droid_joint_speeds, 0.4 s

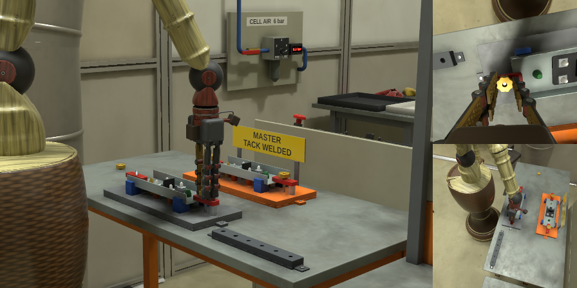R joints 16 9 41 103 1 27 158, 473 -124 77, -1 1 -100, -10 99 1, 28. Torso joints 291. Base. Camera -264 -1592 530, 45 87 -20, 89 -46 0

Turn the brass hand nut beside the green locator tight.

[0.00, 0.00, 0.00, 0.00, 0.00, 0.00, 0.00, 0.70, 0.000, 0.000, 0.000, 0.000]
